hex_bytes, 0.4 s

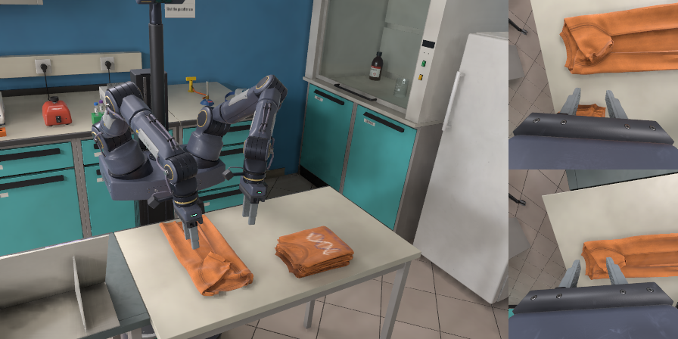R -133 721 1030, 13 99 -3, -45 8 89, 48. L 28 722 1170, -5 99 -13, -33 10 94, 47. Base. Camera 898, 3 43 90, 100 -6 0

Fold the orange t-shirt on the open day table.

7F47D88487EA7ED8048F47E97BF8207F2824B8C927800800800
